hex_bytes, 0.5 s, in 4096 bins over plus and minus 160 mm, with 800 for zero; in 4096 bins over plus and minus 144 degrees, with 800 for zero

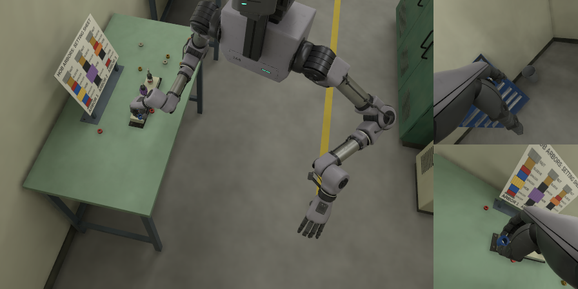R -324 1506 1014, -1 100 -1, -88 0 48, 18, tips 15 30 124, 22 64 126, 5 62 125, -12 42 57, -28 39 51. L 395 1372 460, 0 100 0, 47 0 88, 96, tips 15 12 123, 26 -105 124, 5 -106 125, -16 -106 122, -40 -102 103. Base. Camera 1677, 3 87 50, 100 -3 0

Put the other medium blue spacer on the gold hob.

49BBD16E0802800955F63800800800800800800800800800800800800800800800800800800800800800000800800800800800800800800800800800800800800800800800800
